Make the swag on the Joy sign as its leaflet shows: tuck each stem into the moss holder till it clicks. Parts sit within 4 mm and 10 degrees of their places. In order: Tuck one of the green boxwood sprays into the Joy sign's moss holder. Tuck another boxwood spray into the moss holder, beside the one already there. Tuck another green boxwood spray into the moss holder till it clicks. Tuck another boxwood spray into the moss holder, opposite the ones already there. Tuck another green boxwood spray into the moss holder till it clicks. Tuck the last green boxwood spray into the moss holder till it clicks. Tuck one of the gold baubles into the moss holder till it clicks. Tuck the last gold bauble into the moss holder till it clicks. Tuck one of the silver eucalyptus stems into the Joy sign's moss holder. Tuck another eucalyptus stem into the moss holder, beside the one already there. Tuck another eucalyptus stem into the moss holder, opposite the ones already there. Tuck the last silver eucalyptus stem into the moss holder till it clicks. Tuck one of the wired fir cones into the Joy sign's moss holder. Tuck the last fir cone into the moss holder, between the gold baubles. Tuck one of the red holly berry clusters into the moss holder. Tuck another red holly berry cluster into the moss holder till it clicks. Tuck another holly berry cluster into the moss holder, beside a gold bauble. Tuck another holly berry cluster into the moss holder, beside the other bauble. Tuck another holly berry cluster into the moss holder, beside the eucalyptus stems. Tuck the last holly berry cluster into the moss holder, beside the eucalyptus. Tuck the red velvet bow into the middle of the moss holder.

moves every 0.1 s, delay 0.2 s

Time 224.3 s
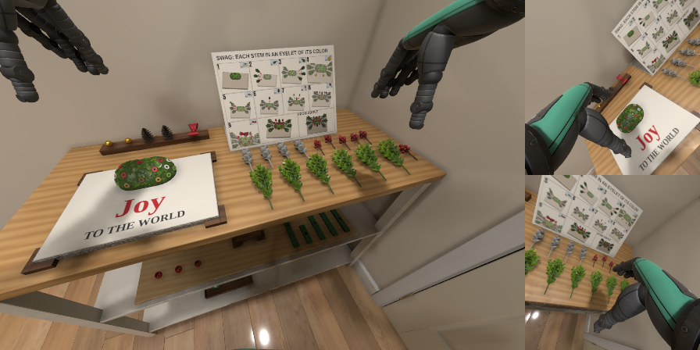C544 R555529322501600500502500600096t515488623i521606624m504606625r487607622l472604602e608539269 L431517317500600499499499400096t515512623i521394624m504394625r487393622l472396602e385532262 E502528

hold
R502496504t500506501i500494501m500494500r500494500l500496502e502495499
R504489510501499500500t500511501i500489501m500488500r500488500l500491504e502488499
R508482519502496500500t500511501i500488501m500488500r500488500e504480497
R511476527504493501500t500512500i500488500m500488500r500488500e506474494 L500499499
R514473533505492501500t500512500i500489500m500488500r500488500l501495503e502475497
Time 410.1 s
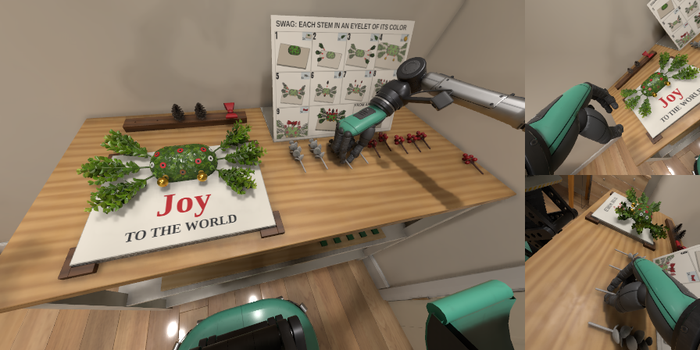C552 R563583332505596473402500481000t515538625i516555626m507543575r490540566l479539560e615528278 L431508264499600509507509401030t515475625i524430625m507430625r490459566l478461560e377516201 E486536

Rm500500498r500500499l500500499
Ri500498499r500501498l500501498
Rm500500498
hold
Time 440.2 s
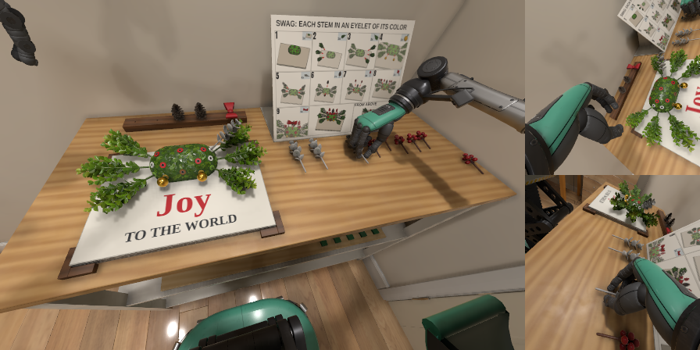C552 R576583338503596473401500488000t515534624i516555626m506543575r490540566l478539560e615532278 L419525311504600508457509410030t515475625i524430625m507430625r490459566l478461560e377519219 E486536

Rt500501500
Rt500502499i500498499m500500498r500500499l500500499
hold
Rm501500498r500500498l501500498
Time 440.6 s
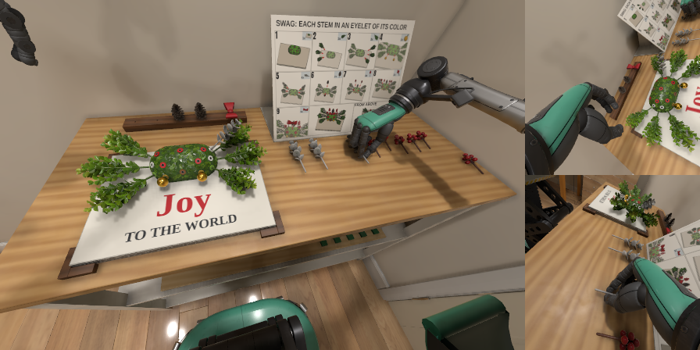C552 R576583338503596473401500488000t515536625i516553626m506543575r490540566l478539560e615532278 L419525311504600508457509410030t515475625i524430625m507430625r490459566l478461560e377519219 E486536

Rm501500498
hold
Rt501503499i501496499l500501499
Rt501504499i501495499m500500498r500501498l500501498
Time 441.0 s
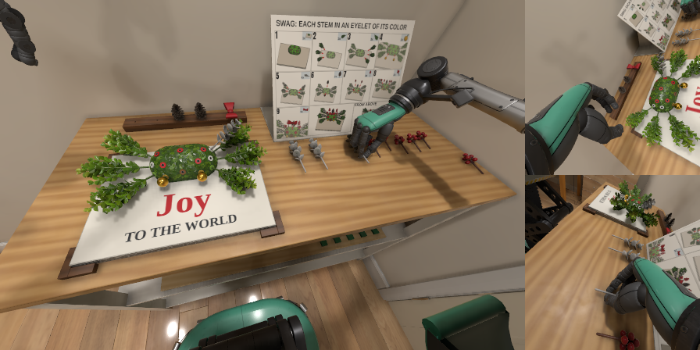C552 R576583338503596473401500488000t515536624i517552625m507543572r490540564l479539558e615532278 L419525311504600508457509410030t515475625i524430625m507430625r490459566l478461560e377519219 E486536

R500499500
R500495500t500504499m500500497r500501497l500500498
R500490500t500505499
R500483500m500501498l500500499
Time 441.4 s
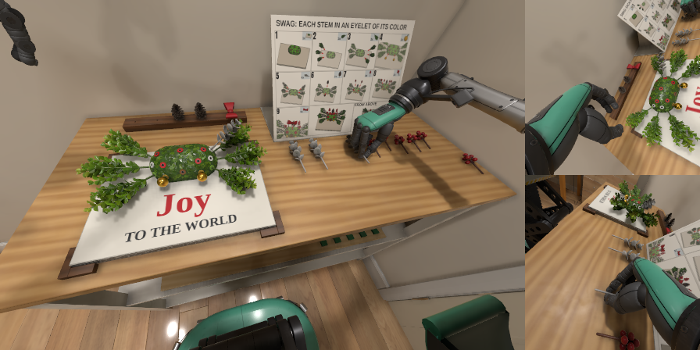C552 R576582338503596473401500488000t515536624i517551626m507543569r490541562l479540556e615532278 L419525311504600508457509410030t515475625i524430625m507430625r490459566l478461560e377519219 E486536

R500478500
R500478500e500492500
R500481499500499500500
R500489499
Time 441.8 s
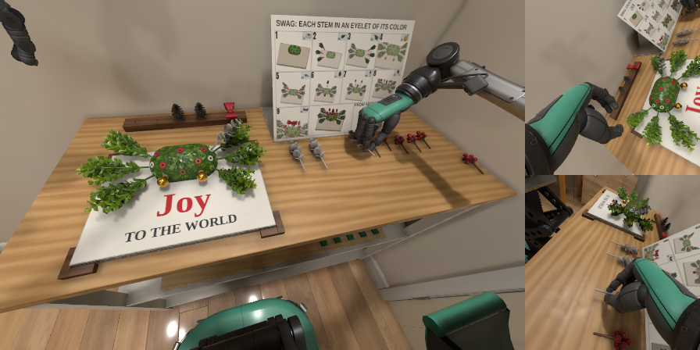C552 R576574339503596473401500488000t515537624i517552626m507544567r490541560l478540555e616530278 L419525311504600508457509410030t515475625i524430625m507430625r490459566l478461560e377519219 E486536

R500496500
hold
hold
hold
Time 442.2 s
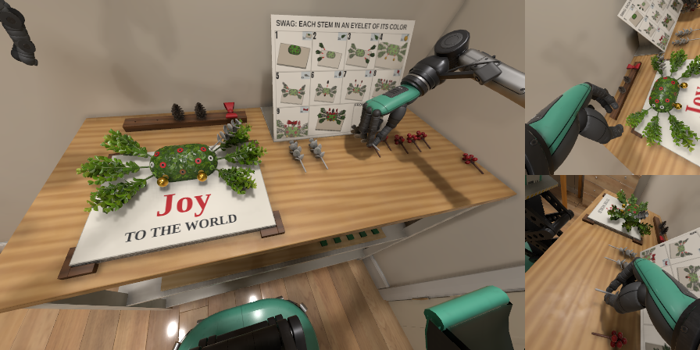C552 R577572339504596473401500487000t515537624i517552626m507544567r490541560l478540555e615529278 L419525311504600508457509410030t515475625i524430625m507430625r490459566l478461560e377519219 E486536

R495490499
R489480498
R478473495
R467473493500500501500
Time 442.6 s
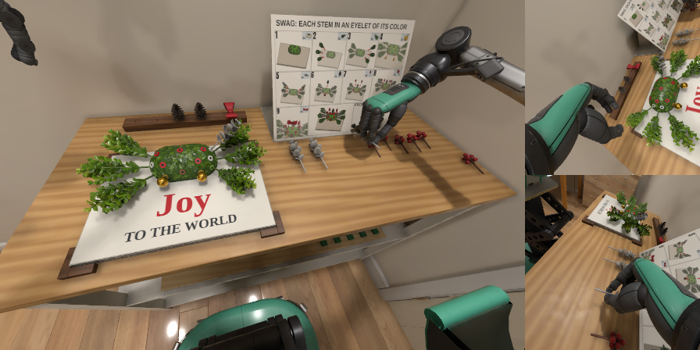C552 R574568338504596473401500487000t515537624i517552626m507544567r490541560l478540555e615528278 L419525311504600508457509410030t515475625i524430625m507430625r490459566l478461560e377519219 E486536

R456478490
R449486488
R445493487e494496507
R444496487e491495511
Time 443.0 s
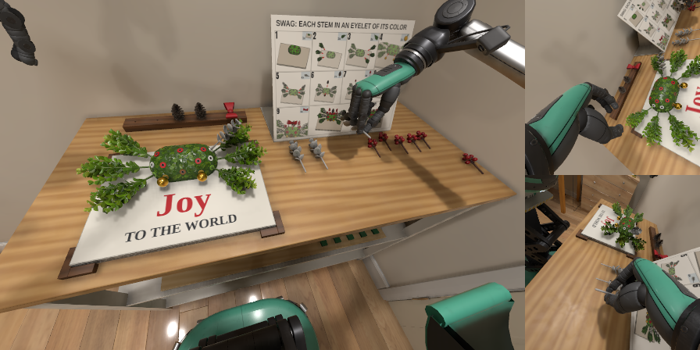C552 R558559334504596473401500487000t515537624i517552626m507544567r490541560l478540555e614527280 L419525311504600508457509410030t515475625i524430625m507430625r490459566l478461560e377519219 E486536

R444498487e489496513 Le500497498
R444500487
R444499487
R446500487500501501500
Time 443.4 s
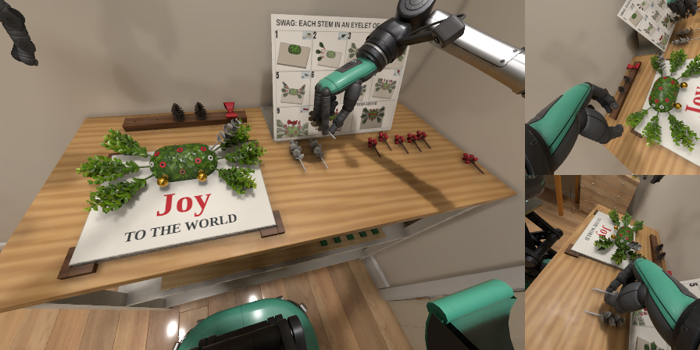C552 R531558328504596473401500487000t515537624i517552626m507544567r490541560l478540555e609525285 L419525311504600508457509410030t515475625i524430625m507430625r490459566l478461560e377518218 E486536

R455500489502506502500
R467500492504512504500
R481500494506516505500t502505499r500500499e511497489
R489500496506518505500
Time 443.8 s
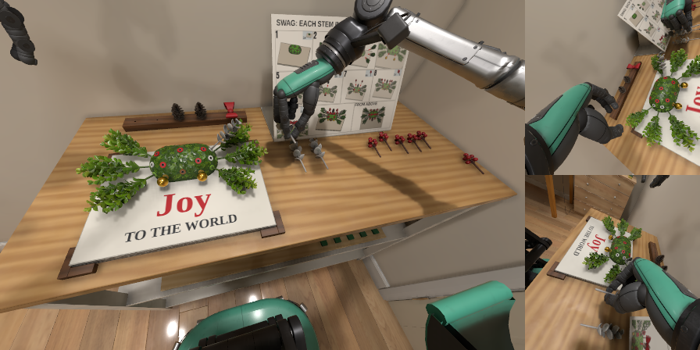C552 R514558323498597476400498498000t515537624i517552626m507544567r490541560l478540555e605525289 L419525311504600508457509410030t515475625i524430625m507430625r490459566l478461560e377518218 E486536

R492499496507519505500
R492500496508519505500
R492500497508518504500
R491500497508518503500
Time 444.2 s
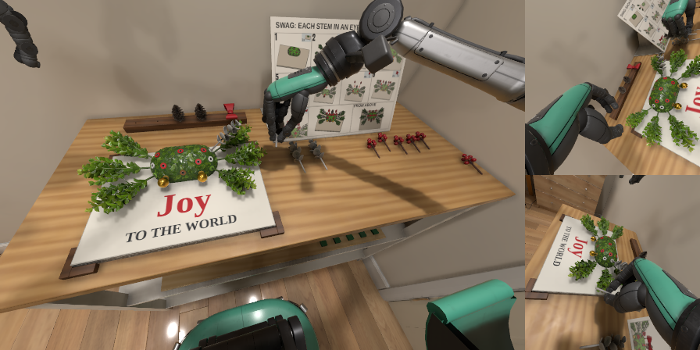C552 R510559323487599489403490524000t516537624i517552626m507544567r490541560l478540555e611525283 L419526311504600508457509410030t515475625i524430625m507430625r490459566l478461560e377518218 E486536

R491500496508518502500
R491500495508518502500
R490501495508518502500
R490501495508518501500
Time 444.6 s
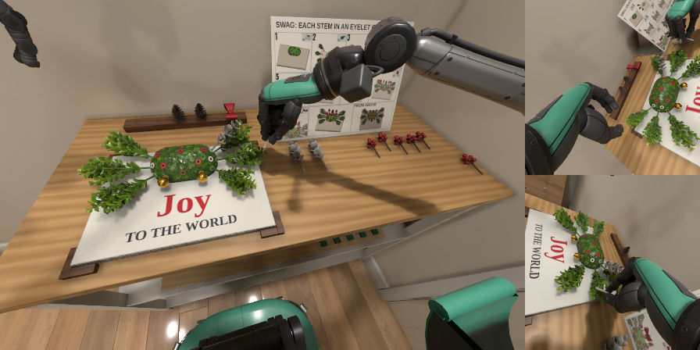C552 R506559322483599502412484544000t516537624i517552626m507544567r490541560l478540555e614525280 L419526311504600508457509410030t515475625i524430625m507430625r490459566l478461560e377518218 E486536

R489500495508518500500
R489501495508519499500
R489501496508519499500e483493518
R489501496508519499500e477491522
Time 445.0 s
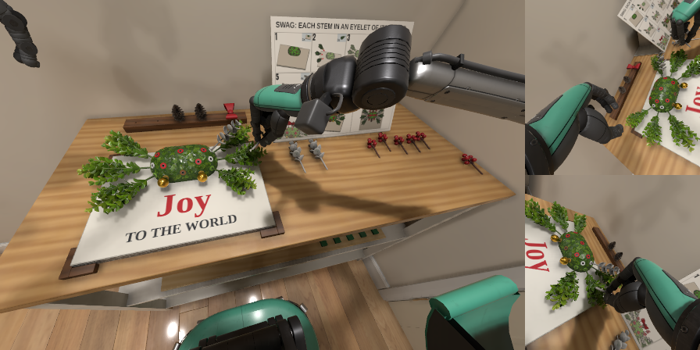C552 R502559320485597518426477563000t516537624i517552626m507544567r490541560l478540555e611524282 L419526311504600508457509410030t515475625i524430625m507430625r490459566l478461560e377518218 E486536

R489501496509518498500e473490525
R488502496508518497500
R488501497508519496500t500505498
R488502496508519496500
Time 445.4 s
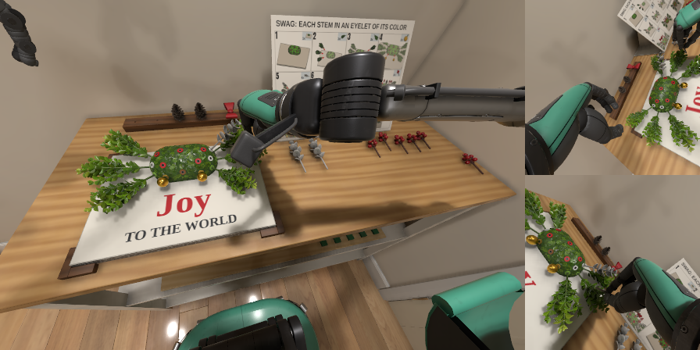C552 R498559319494594532444470577000t516537624i517552626m507544567r490541560l478540555e601520292 L419525311504600508457509410030t515475625i524430625m507430625r490459566l478461560e377518218 E486536

R488502496508519496500
R488502497507519495500
R488503497507519494500e441488517
R489504497506519494500e443481510
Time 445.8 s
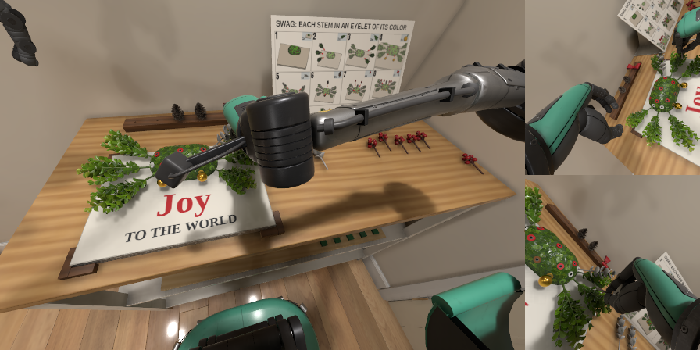C552 R493560318510590543468462587000t516537624i517552626m507544567r490541560l478540555e580517303 L419526311504600508457509410030t515475625i524430625m507430625r490459566l478461560e377518218 E486536

R489504497506519494500e442476503
R489505497506518493500e440470495
R489506498505518493500e441464486
R489505499505518493500e442466480
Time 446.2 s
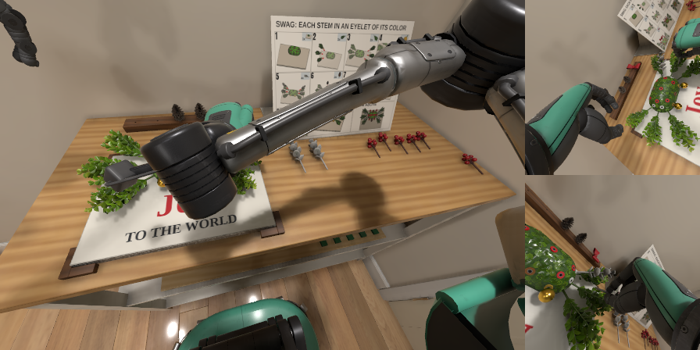C552 R489562317530584545487456589000t516537624i517552626m507544567r490541560l478540555e556507304 L419526311504600508457509410030t515475625i524430625m507430625r490459566l478461560e377518218 E486536

R488509499504517494500e445478479 L500500499
R485513500503515495500e450490481
R485513502502509497500e465502489
R487511502e481509497
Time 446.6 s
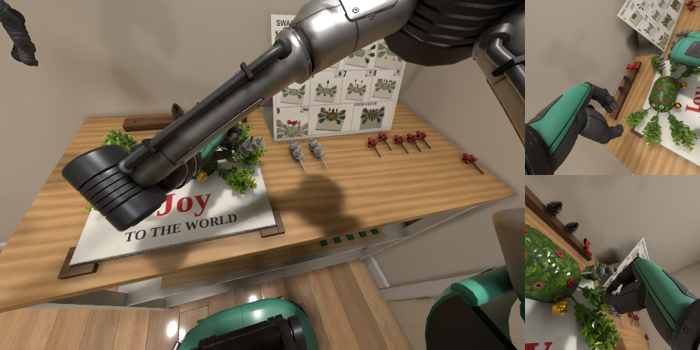C552 R484567317547578541504451587000t516537624i517552626m507544567r490541560l478540555e533498296 L419526311504600508457509410030t515475625i524430625m507430625r490459566l478461560e377518218 E486536

R493507502e493508501
R498502501e499503501
hold
hold
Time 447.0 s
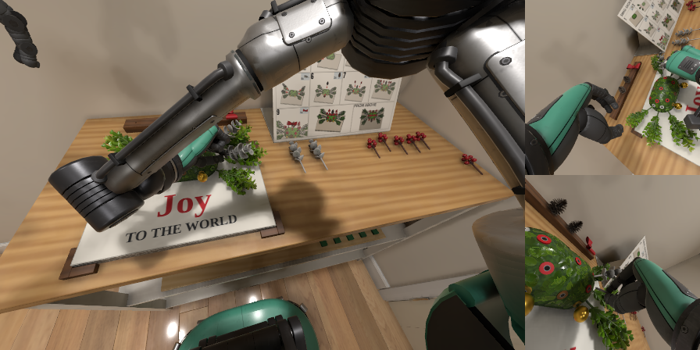C552 R481570318548578541505451587000t516537624i517552626m507544567r490541560l478540555e528500296 L419526311504600508457509410030t515475625i524430625m507430625r490459566l478461560e377518218 E486536

hold
hold
R499499500497497497500e503504503
R498499500494494494500
R499500500495496495500e504505504
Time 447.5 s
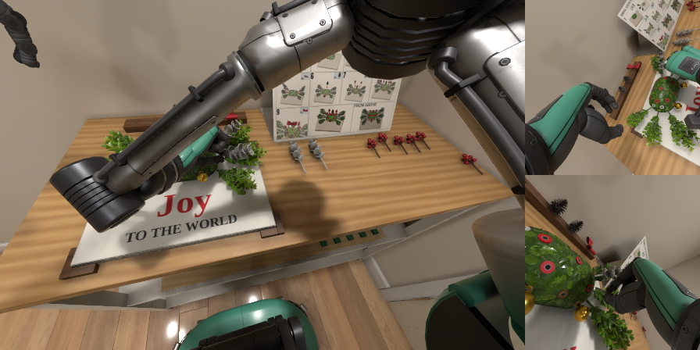C552 R481569318548578541503453588000t516537624i517552626m507544567r490541560l478540555e528501296 L419526311504600508457509410030t515475625i524430625m507430625r490459566l478461560e377518218 E486536

hold
hold
hold
hold
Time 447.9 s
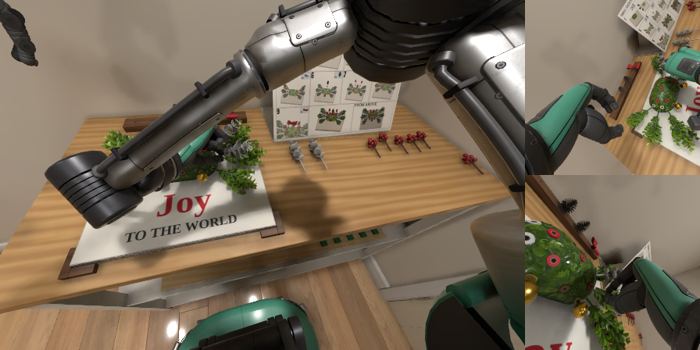C552 R481569317550577539498456590000t516537624i517552626m507544567r490541560l478540555e530502297 L419526311504600508457509410030t515475625i524430625m507430625r490459566l478461560e377518218 E486536

L504498507500503500500
L509497514500507500500
L513498521500512500500
L515500524500516500500
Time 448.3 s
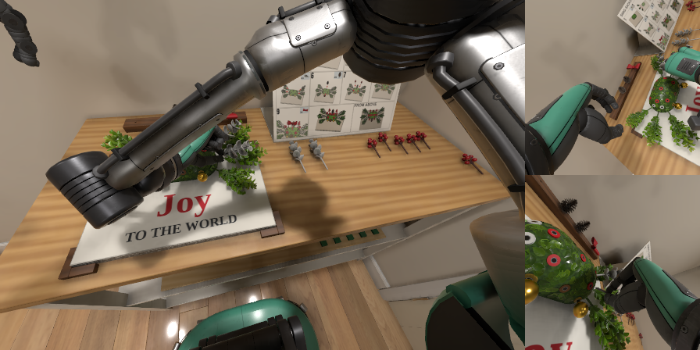C552 R481569317550577539498456590000t516537624i517552626m507544567r490541560l478540555e530502297 L420525314504600508453509412030t515475625i524430625m507430625r490459566l478461560e378517222 E486536

L516500525500518500500
L516500525500518500500
L516500525500518500500
L516501525500517500500
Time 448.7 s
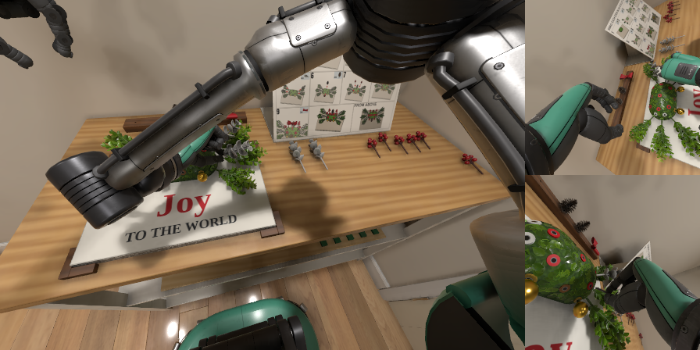C552 R481569317550577539498456590000t516537624i517552626m507544567r490541560l478540555e530502297 L427525324506600506433508427030t515475625i524430625m507430625r490459566l478461560e382516235 E486536

L515501524501514500500
L513501520501511500500
L508500512500506500500
L503500504500502500500
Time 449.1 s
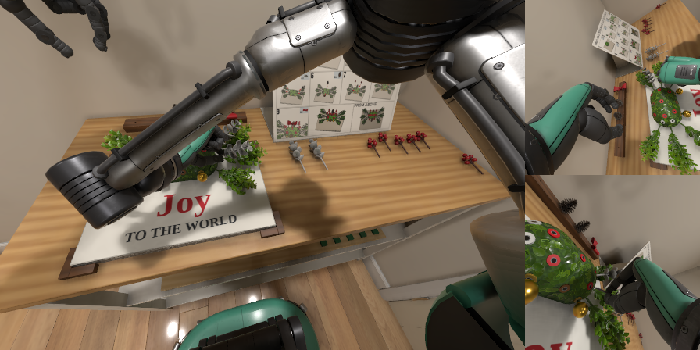C552 R481569317550577539498456590000t516537624i517552626m507544567r490541560l478540555e529502297 L432526333507600505420509441030t515475625i524430625m507430625r490459566l478461560e389515248 E486536

hold
hold
hold
hold
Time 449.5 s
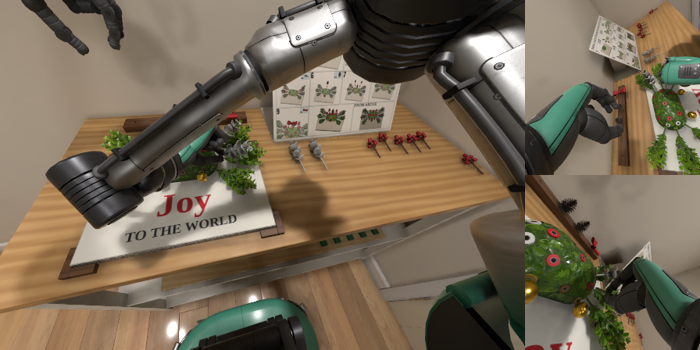C552 R481569317550577539498456590000t516537624i517552626m507544567r490541560l478540555e530502297 L433526335507600505417509444030t515475625i524430625m507430625r490459566l478461560e390515250 E486536

R499500500
R499501500
R498502501
R497502501
L500499500
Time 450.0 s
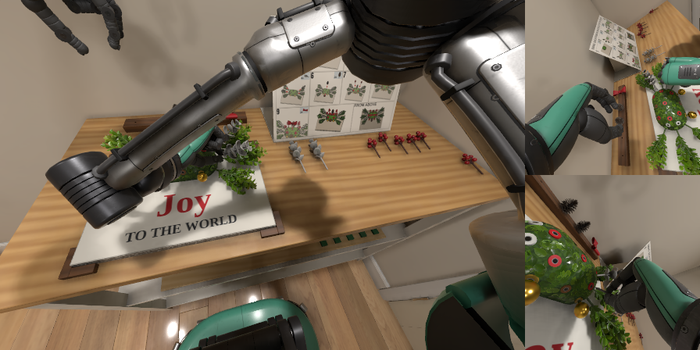C552 R480570318550577539498456590000t516537624i517552626m507544567r490541560l478540555e529502297 L433526335507600505418509444030t515475625i524430625m507430625r490459566l478461560e390515249 E486536

hold
hold
hold
hold
R499500500
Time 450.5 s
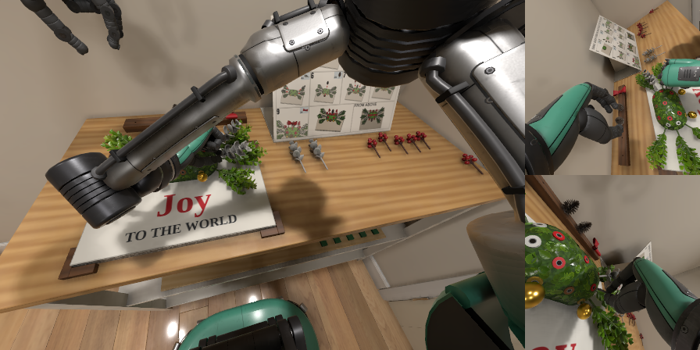C552 R480570318550577539498456590000t516537624i517552626m507544567r490541560l478540555e529503297 L433526335507600505418509444030t515475625i524430625m507430625r490459566l478461560e390515250 E486536

R499501500
R499501500500499499500
hold
R500499500500500500500
hold
